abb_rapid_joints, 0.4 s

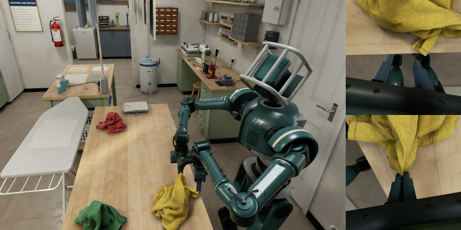R joints 76 33 -95 106 76 -82 -11, 409 -99 947, -1 0 -100, 100 -8 -1, 4. L joints 69 32 -78 117 76 -97 68, 363 78 1009, -3 -3 -100, -24 -97 4, 40. Torso joints 495. Base. Camera 636 864 1790, -16 -88 -46, -99 17 2
T_ROB_R: MoveAbsJ [76.2,32.6,-94.6,105.8,75.7,-81.8,-10.9], vmax, fine, tool0;
T_ROB_R: g_MoveTo 3.6;
T_ROB_L: MoveAbsJ [69.4,31.9,-77.9,116.9,76.5,-96.9,68.4], vmax, fine, tool0;
T_ROB_L: g_MoveTo 39.7;
Set_torso [495.0];
Set_base [0.0,0.0,0.0];

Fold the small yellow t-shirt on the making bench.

T_ROB_R: MoveAbsJ [76.1,32.6,-94.6,105.8,75.6,-81.7,-10.9], vmax, fine, tool0;
T_ROB_R: g_MoveTo 5.2;
T_ROB_L: MoveAbsJ [71.3,30.0,-79.9,116.6,75.7,-97.5,69.4], vmax, fine, tool0;
Set_torso [496.7];
